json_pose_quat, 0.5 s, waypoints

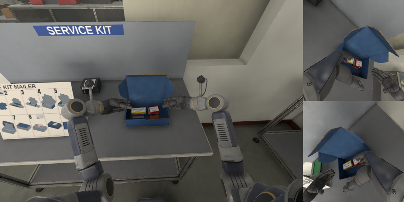R 537 -94 1032, 3 96 -28, 83 -18 -53, 96, tips 15 -10 124, 21 104 125, 4 105 125, -12 103 121, -27 99 105. L 534 90 1033, 6 -96 -28, -82 -21 53, 96, tips 15 9 124, 21 -102 125, 4 -105 125, -12 -103 122, -28 -102 104. Base. Camera 114 -4 1474, 71 -3 -71, -5 -100 0
{"right": {"position": [0.537, -0.094, 1.032], "rotation": [0.525, -0.711, -0.365, -0.293], "gripper": 0.096, "thumb": [0.015, -0.010, 0.124], "index": [0.021, 0.104, 0.125], "middle": [0.004, 0.105, 0.125], "ring": [-0.012, 0.103, 0.121], "little": [-0.027, 0.099, 0.105]}, "left": {"position": [0.534, 0.090, 1.033], "rotation": [0.520, 0.716, -0.355, 0.302], "gripper": 0.096, "thumb": [0.015, 0.009, 0.124], "index": [0.021, -0.102, 0.125], "middle": [0.004, -0.105, 0.125], "ring": [-0.012, -0.103, 0.122], "little": [-0.028, -0.102, 0.104]}, "base": [0.000, 0.000, 0.000]}

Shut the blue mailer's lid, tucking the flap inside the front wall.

{"right": {"position": [0.563, -0.138, 1.067], "rotation": [0.453, -0.677, -0.513, -0.272], "gripper": 0.082, "thumb": [0.015, 0.000, 0.125], "index": [0.021, 0.096, 0.126], "middle": [0.004, 0.096, 0.125], "ring": [-0.012, 0.094, 0.121], "little": [-0.027, 0.096, 0.106]}, "left": {"position": [0.560, 0.133, 1.069], "rotation": [0.451, 0.684, -0.503, 0.276], "gripper": 0.083, "thumb": [0.015, 0.001, 0.124], "index": [0.021, -0.095, 0.126], "middle": [0.004, -0.095, 0.125], "ring": [-0.012, -0.095, 0.121], "little": [-0.028, -0.096, 0.107]}}
